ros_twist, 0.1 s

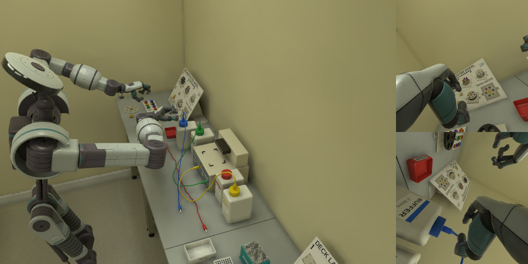R 748 328 248, 98 -17 -12, 18 98 6, 16, tips 24 33 133, 26 84 135, 8 54 93. L 602 630 244, 53 15 -83, -81 -21 -55, 16, tips 24 -33 133, 26 -84 135, 9 -54 93. Base. Camera 250 -1488 1394, 27 78 -56, 95 -33 0

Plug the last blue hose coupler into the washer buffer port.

right_twist: {linear: {x: -0.202, y: 0.006, z: 0.088}, angular: {x: 0.05, y: 0.01, z: -0.03}}
right_gripper: {position: 0.016}
right_thumb: {thumb_x: 0.000, thumb_y: 0.000, thumb_z: 0.000}
right_index: {index_x: 0.000, index_y: 0.000, index_z: 0.000}
right_middle: {middle_x: 0.000, middle_y: 0.000, middle_z: 0.000}
left_twist: {linear: {x: -0.002, y: -0.108, z: -0.003}, angular: {x: -0.04, y: -0.01, z: -0.09}}
left_gripper: {position: 0.017}
left_thumb: {thumb_x: 0.000, thumb_y: 0.000, thumb_z: 0.000}
left_index: {index_x: 0.000, index_y: 0.000, index_z: 0.000}
left_middle: {middle_x: 0.000, middle_y: 0.000, middle_z: 0.000}
cmd_vel: {linear: {x: 0.000, y: 0.000}, angular: {z: 0.00}}
